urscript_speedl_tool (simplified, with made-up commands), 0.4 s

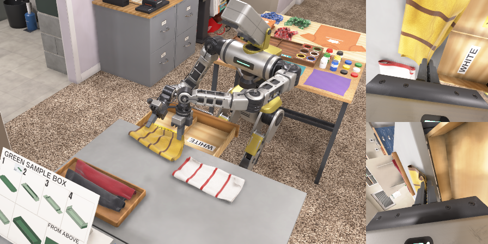R -114 1121 1474, -45 50 -74, 29 86 41, 4. L 38 1062 1324, -6 99 -11, 51 12 85, 4. Base. Camera 1952, 3 59 80, 100 -5 0

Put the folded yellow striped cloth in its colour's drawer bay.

right: speedl(in_tool([0.003, -0.017, -0.007, -0.15, 0.01, 0.03]), a=5)
right: rq_move(243)
left: speedl(in_tool([0.001, -0.003, -0.005, 0.00, 0.00, 0.02]), a=5)
left: rq_move(240)
set_base([0.000, 0.000, 0.000])
